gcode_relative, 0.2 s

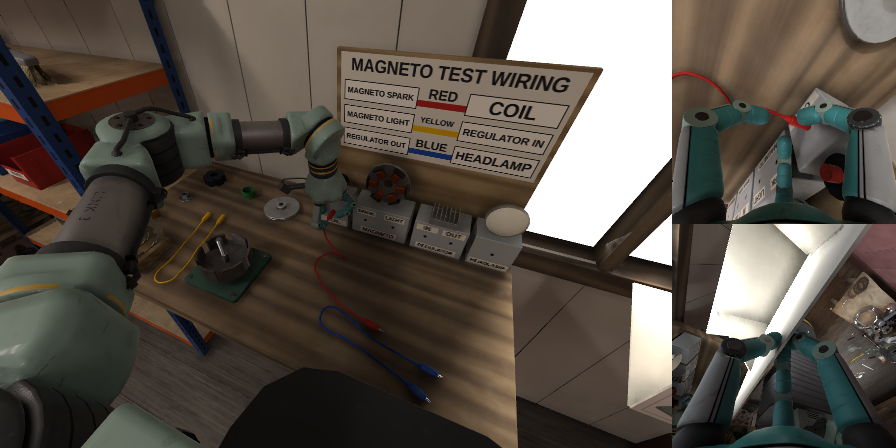R 389 -524 322, 0 0 -100, -100 2 0, 0, tips 0 -11 146, 4 2 146, -5 2 145. L 586 252 51, 14 0 -99, 51 86 7, 34, tips 0 24 133, 23 -13 133, -22 -12 132. Base. Head 23 42. Camera 103 31 507, 69 29 -67, 38 -92 0

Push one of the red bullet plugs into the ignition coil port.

T1 G91 G1 X0.0 Y0.0 Z0.0 A0.0 B0.0 C0.0 S33.8
T2 G91 G1 X-23.7 Y-18.8 Z22.0 A0.1 B0.0 C-0.3 S32.6
T2 M100 (thumb) 0.0 -1.1 -0.9
T2 M100 (index) -2.8 1.9 0.4
T2 M100 (middle) 2.1 0.2 1.1
